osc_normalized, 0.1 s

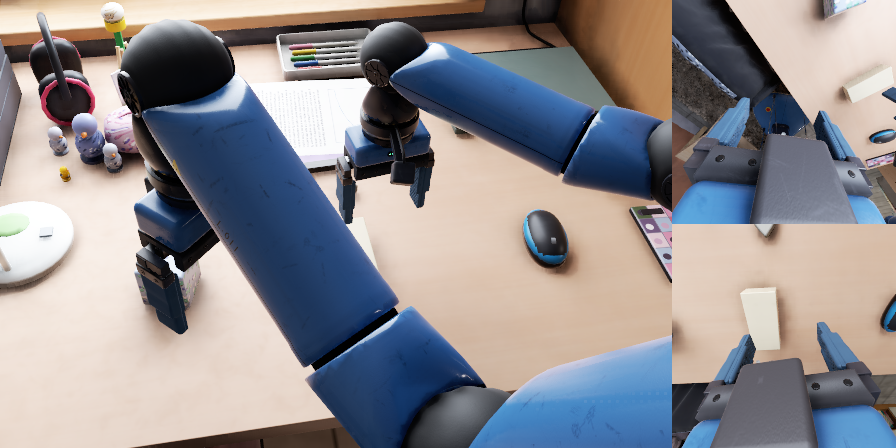R 539 -234 875, -1 -1 -100, -60 -80 1, 90. L 544 69 1016, 0 1 -100, 0 -100 -1, 94. Camera 232 330 1512, 38 -57 -73, -82 -58 2

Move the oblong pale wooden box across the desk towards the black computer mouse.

[0.032, 0.071, -0.076, -0.011, -0.006, -0.075, -0.91, 0.000, 0.000, 0.000, 0.000, 0.000, 0.000, -1.00]
